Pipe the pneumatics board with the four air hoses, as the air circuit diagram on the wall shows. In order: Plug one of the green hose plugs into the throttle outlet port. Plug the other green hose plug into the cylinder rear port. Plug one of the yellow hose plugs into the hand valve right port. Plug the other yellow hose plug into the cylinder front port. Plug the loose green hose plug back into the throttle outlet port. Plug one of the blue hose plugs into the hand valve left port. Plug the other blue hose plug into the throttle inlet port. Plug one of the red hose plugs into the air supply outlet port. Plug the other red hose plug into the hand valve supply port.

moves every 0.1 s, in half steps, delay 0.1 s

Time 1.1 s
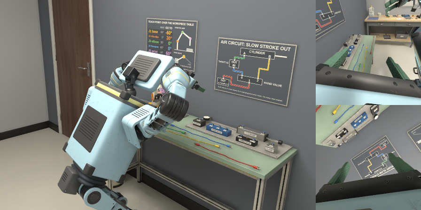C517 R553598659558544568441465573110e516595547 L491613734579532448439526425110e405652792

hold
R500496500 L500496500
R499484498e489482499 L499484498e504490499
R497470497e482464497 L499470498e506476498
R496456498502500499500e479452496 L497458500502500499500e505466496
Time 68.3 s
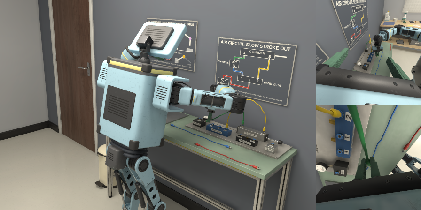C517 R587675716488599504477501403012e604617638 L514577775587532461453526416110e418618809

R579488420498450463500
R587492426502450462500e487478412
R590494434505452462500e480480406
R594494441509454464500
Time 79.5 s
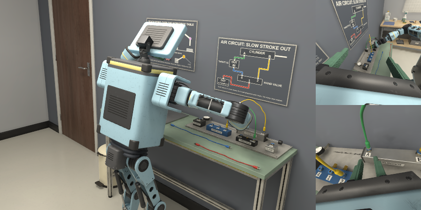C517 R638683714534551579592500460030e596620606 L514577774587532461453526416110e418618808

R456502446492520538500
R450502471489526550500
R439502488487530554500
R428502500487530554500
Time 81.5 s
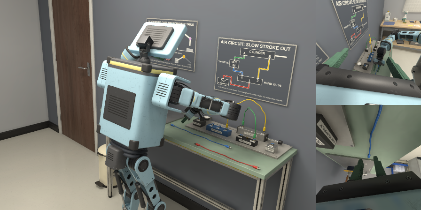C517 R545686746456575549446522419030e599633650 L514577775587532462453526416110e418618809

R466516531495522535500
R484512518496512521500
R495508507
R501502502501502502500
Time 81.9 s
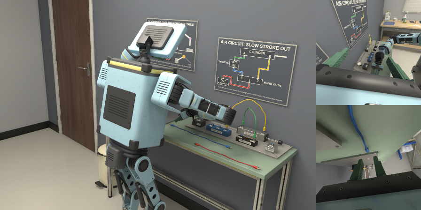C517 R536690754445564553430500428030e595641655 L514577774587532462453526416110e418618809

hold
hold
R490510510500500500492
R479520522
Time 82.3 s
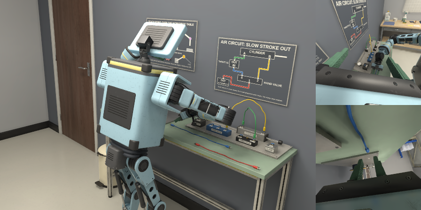C517 R536690754445564554430500429030e595641654 L514577774587532462453526416110e418618809

R473528524499500498500
R475532526497500497500
R478534523
R481530518
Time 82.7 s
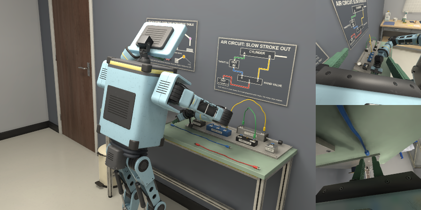C517 R531695759446565554430500429022e591645661 L514577775587532462453526416110e418618809

R487524513
R492516509
R497508505
R498504501
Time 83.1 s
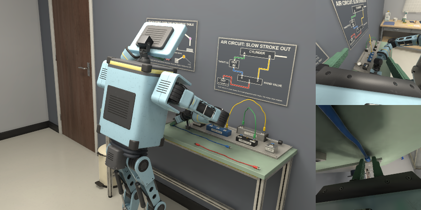C517 R528701762446565553430500429022e588648665 L514577774587532462453526416110e418618809

hold
hold
hold
R500500500500500500478
hold
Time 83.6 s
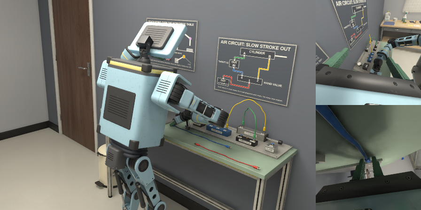C517 R528701763446565553430500429022e588649665 L514577774587532462453526416110e418618809

hold
hold
R505486496499500498500e510484502
R512462490499498493500
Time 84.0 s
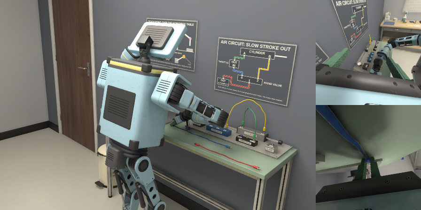C517 R528701763446565553430500429012e588649665 L514577774587532462453526416110e418618809

R530442473499494480500
R550436451497490461500
R572438436495488450500
R584448429494488448500e538418458
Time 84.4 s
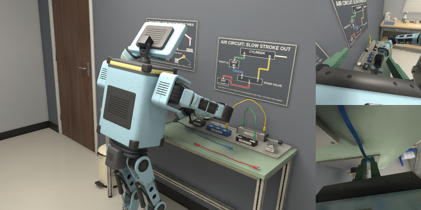C517 R534690757455573551434511426012e595638662 L514577775587532461453526416110e418618809

R591460428491488448500e533422455
R599468432489490449500e526432456
R606476437485492447500e518438462
R613478446480492444500e511444478
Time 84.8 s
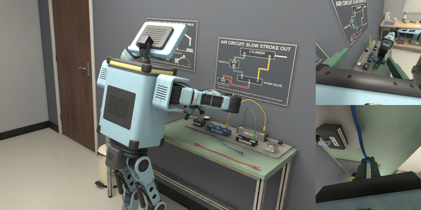C517 R554680741483588544448530420012e602621652 L514578775587532461453526416110e418618809

R613482462474492443500e505450503
R607494479468494446500e500458531
R595496500464492447500
R581498517463490448500
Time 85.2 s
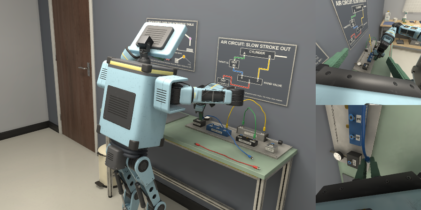C517 R578676732518595527466532411012e604611651 L515578774587532462453526416110e418618809

R566504524459490450500
R551506528458488455500e464484602
R537510526463488461500e463490590
R525512518470490470500e469500567
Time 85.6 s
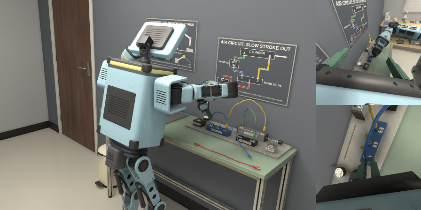C517 R593676736550586502482513402012e598606670 L514577774587532462453526416110e418618809

R515514509480492482500e479506541
R505508503
R501504502499498498500
hold
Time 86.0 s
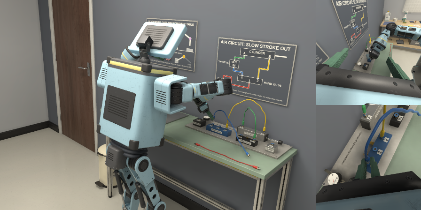C517 R597678739562578493489500401012e594606679 L514577774587532462453526416110e418618809

hold
hold
R499504506499500493500
R500508510498500488500
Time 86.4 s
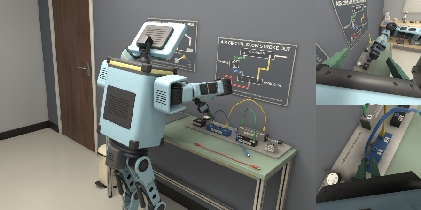C517 R597679739563578493489500401012e594606679 L514577775587532462453526416110e418618808

R499512508500500490500
R499512506
R501512502
R500512500
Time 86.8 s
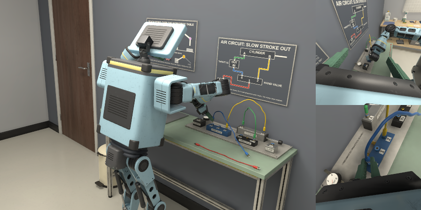C517 R597681741568573493489500401012e592608683 L514578775587532462453526416110e418618809

R500512500
R498512501
R497518500
R496524501
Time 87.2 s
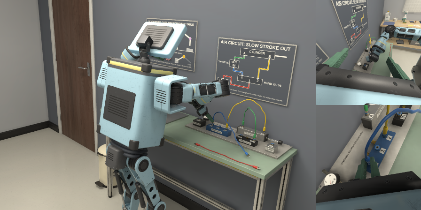C517 R597683741568573492489500401012e591610683 L514577774587532462453526416110e418618808

R496528501
R496530501
R496524501499500506500
R496520501
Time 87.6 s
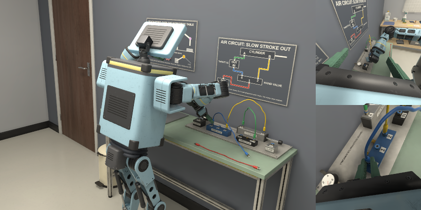C517 R597685741570571492488500401012e590612684 L514578774587532461453526416110e418618808

R496514501
R497506500
R497500500e503490497
R498496501
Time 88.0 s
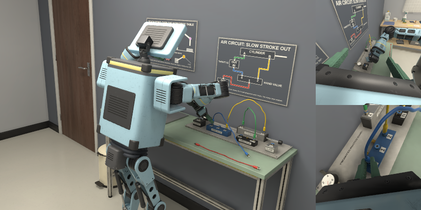C517 R597685741569572492488500401012e591612684 L515578775587532462453526416110e418618808

hold
hold
hold
hold
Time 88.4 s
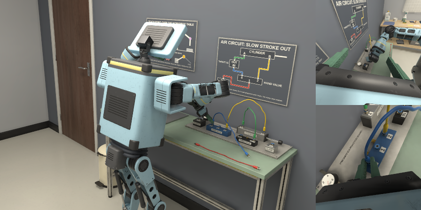C517 R597685741568573492489500401012e591611684 L515577774587532462453526416110e418618809

hold
R496504501
R496510501
R496516501
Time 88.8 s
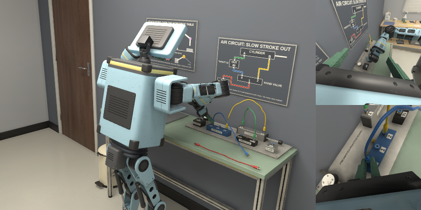C517 R597685741568573492488500401012e591611684 L514577774587532462453526416110e418618809

R494520499
R494522499
hold
R496514501
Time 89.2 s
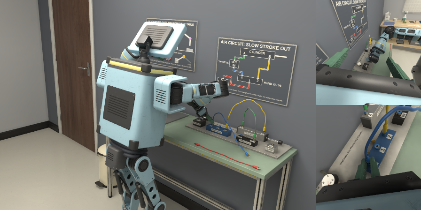C517 R597685741569571492488501401012e590611685 L514577774587532462453526416110e418618808

R497508500
R497504500
R497502500
hold
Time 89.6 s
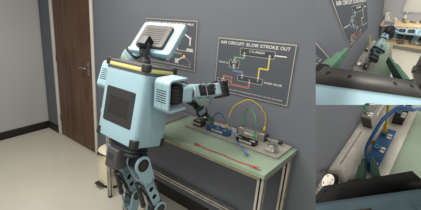C517 R597685741568572492488500401012e591611684 L515578775587532462453526416110e418618809

hold
hold
hold
R497502500500500500518
hold
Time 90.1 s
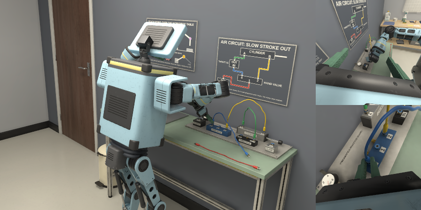C517 R597685741568573492488500401012e591611684 L514577774587532462453526416110e418618809

R497502500
hold
R493492501
R477476501
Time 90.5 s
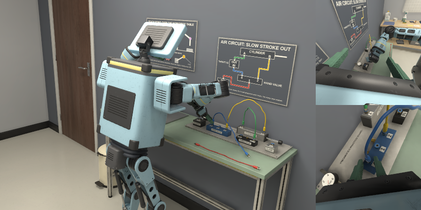C517 R596685741568573492489500401030e591611684 L514577774587532462453526416110e418618809

R469466500494490502500
R471466496487474506500e505466493
R488474479478462508500e517460476
R507484458472454510500e528464452
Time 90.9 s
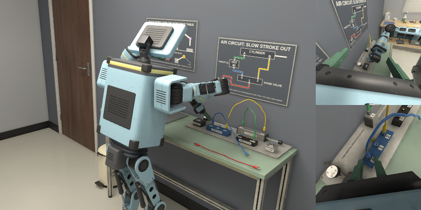C517 R591679741567574495498495400030e591606684 L514577775587532461453526416110e418618809

R523494437468452511500e535468430
R538496423468452511500e537466416
R546504411465454514500e535470404
R551504404462458513500e529474396
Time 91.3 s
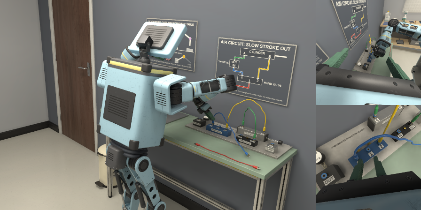C517 R595676728561579501534474410030e598598669 L514577774587532461453526416110e418618809

R555502400460458514500e522478391
R556506398460460517500e517500385
R556510398460462520500e511514387
R557506402460462520500e502518395
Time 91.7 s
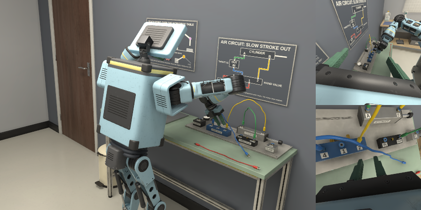C517 R605677709553585496561459432030e604595645 L514577774587532461453526416110e418618809

R552510406458462521500
R550508413459464523500e494514433
R547510418459464526500e494518448
R542510425459464526500
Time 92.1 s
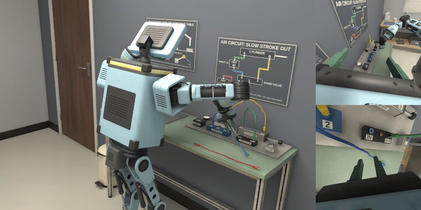C517 R618679685539590481585456471030e603599625 L514577774587532462453526416110e418618809

R538510430459464526500
R532512438460466527500e499516493
R527514447462466529500
R520516455463466530500
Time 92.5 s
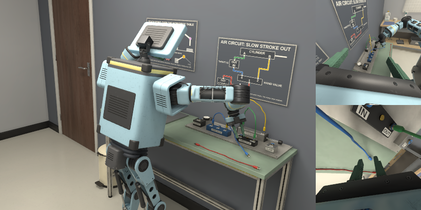C517 R627681669527588462596473506030e602601620 L514577774587532462453526416110e418618809

R516516466467470527500
R509516477477478519500
R505512488486486511500
hold
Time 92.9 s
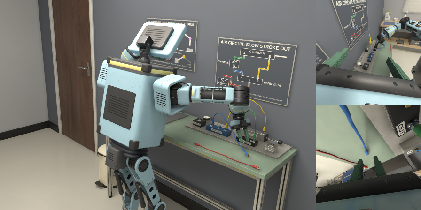C517 R630685661520583447595497531030e603603624 L514577775587532462453526416110e418618809

R502502499498498501500
hold
hold
hold
R500514487500500500492
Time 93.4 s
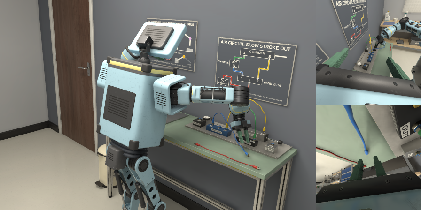C517 R630686660519582446594500534030e603604625 L514577774587532462453526416110e418618809

R501528473499502498500
R503536466496504498500e497526484
R506540469
R507542474497502500500
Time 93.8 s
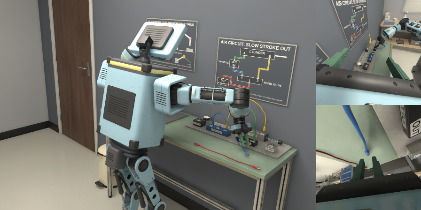C517 R631691656519581444595500532022e603607623 L514577774587532462453526416110e418618809

R506536479499502498500
R506526485
R502518490
R502510496
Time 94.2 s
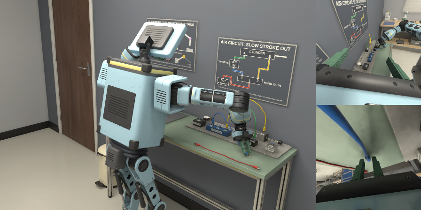C517 R632698651519580443595500531022e603610622 L514577775587532462453526416110e418618809

R502506499
hold
hold
hold
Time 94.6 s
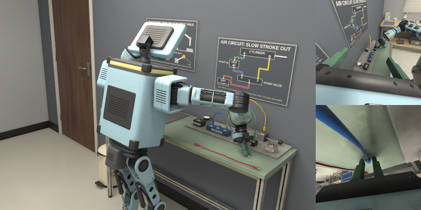C517 R632700650519580443595500531022e603611622 L514577774587532462453526416110e418618809

R499500498500500500478
hold
R500500500
hold
R500488503502502499500
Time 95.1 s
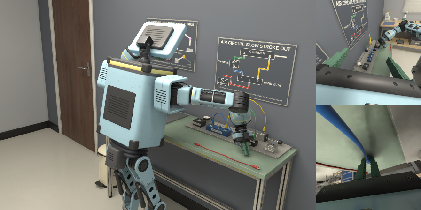C517 R632700650519580443595500531013e603611622 L514577774587532462453526416110e418618809

R501466507507504496500
R501450517520510489500
R502446527534518482500
R502448534543522477500
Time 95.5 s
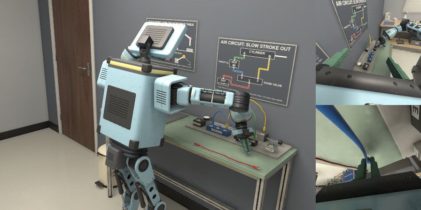C517 R632694652520583448596494527012e602609617 L514577775587532461453526416110e418618809

R501454543548522476500
R503462552549522478500
R504468559552522481500
R504474564553522483500e487494472
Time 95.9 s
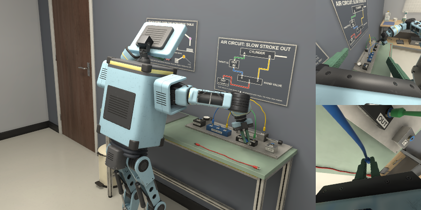C517 R633684661530592475595470504012e598606605 L514577774587532461453526416110e418618809

R502478568553520485500
R501482574554520490500
R501486577555522494500
R502492576554524497500
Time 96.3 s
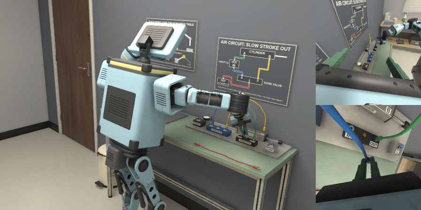C517 R634679676539592507590464475012e596606601 L514577774587532461453526416110e418618809

R504496574555524501500
R503500567553526505500
R504502559550528508500
R505508545543526509500
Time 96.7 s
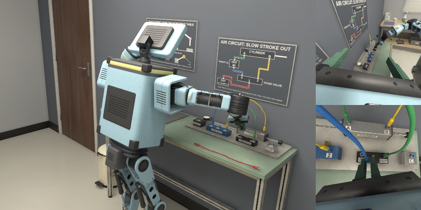C517 R635677692544583535581480446012e596608602 L514577774587532462453526416110e418618809

R506514529533520509500
R504514515521512506500
R502508506
R501504502502502499500
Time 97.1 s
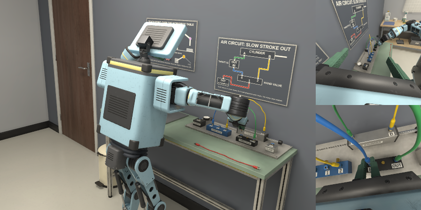C517 R636680699546574548572500431012e596611603 L514577774587532462453526416110e418618809

R500502500
hold
hold
R499508496502500499500
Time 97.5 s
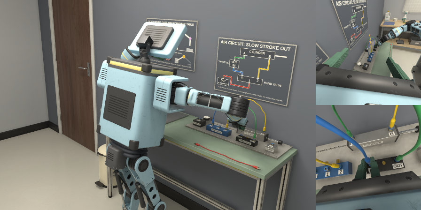C517 R636680700547574548572500430012e596611603 L514577774587532462453526416110e418618809

R499516493503500497500
R499518496503500497500
R500514500
R500512500
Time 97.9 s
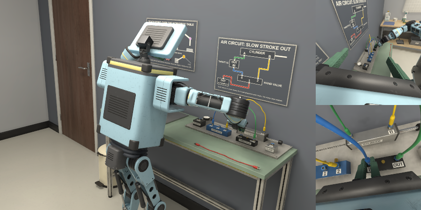C517 R636683699548572550572500430012e596612602 L514577774587532462453526416110e418618809

R500510500
R500510500e504496507
R500514500
R499518498
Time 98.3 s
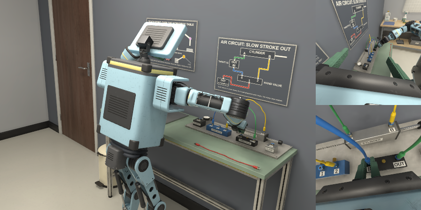C517 R636685699548572550572500430012e596612603 L514577774587532462453526416110e418618809

R499526498
R497530497
R497530497
R497528497
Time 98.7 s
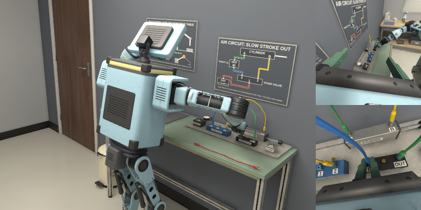C517 R636687699550570551572500430012e596613604 L514577774587532462453526416110e418618808

R496522498
R497514497
R499506498
R499502498
